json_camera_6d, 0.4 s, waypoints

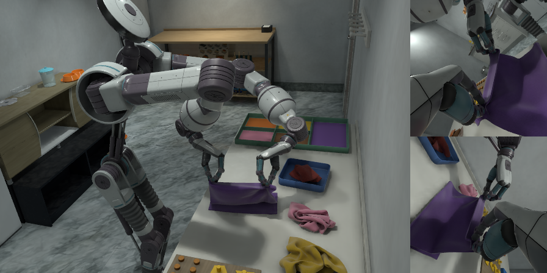R 29 174 1570, -4 99 -10, 92 0 -38, 0, tips 24 52 152, 34 72 155, 5 68 153. L 253 183 1508, -5 99 -9, 95 8 30, 0, tips 23 -51 152, 31 -72 155, 5 -68 154. Base. Camera 1024, -7 -89 -45
{"right": {"position": [0.029, 0.174, 1.570], "rotation": [0.378, 0.105, 0.920, 0.925, 0.004, -0.380], "gripper": 0.000, "thumb": [0.024, 0.052, 0.152], "index": [0.034, 0.072, 0.155], "middle": [0.005, 0.068, 0.153]}, "left": {"position": [0.253, 0.183, 1.508], "rotation": [-0.306, 0.071, 0.949, 0.950, 0.079, 0.301], "gripper": 0.000, "thumb": [0.023, -0.051, 0.152], "index": [0.031, -0.072, 0.155], "middle": [0.005, -0.068, 0.154]}, "base": [0.000, 0.000, 0.000]}

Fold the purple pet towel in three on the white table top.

{"right": {"position": [0.026, 0.214, 1.572], "rotation": [0.376, 0.103, 0.921, 0.925, 0.006, -0.379], "gripper": 0.000, "thumb": [0.025, 0.077, 0.140], "index": [0.029, 0.049, 0.145], "middle": [0.006, 0.061, 0.149]}, "left": {"position": [0.255, 0.225, 1.512], "rotation": [-0.306, 0.073, 0.949, 0.951, 0.066, 0.301], "gripper": 0.000, "thumb": [0.025, -0.076, 0.140], "index": [0.029, -0.049, 0.146], "middle": [0.007, -0.060, 0.150]}, "base": [0.000, 0.000, 0.000]}
